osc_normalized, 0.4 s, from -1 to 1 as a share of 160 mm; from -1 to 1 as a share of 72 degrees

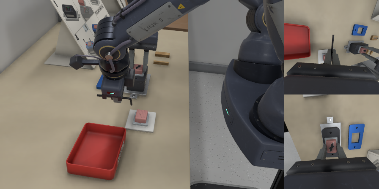R 462 -89 70, 0 0 -100, 100 -1 0, 31. L 490 130 88, 1 -42 -91, 0 -91 42, 4. Base. Camera 376 770 521, 6 -84 -54, -99 -12 6

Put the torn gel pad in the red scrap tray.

[-0.001, 0.000, 0.092, 0.000, 0.000, 0.000, 0.47, 0.000, 0.000, 0.000, 0.000, 0.000, 0.000, 1.00, 0.000, 0.000, 0.000]
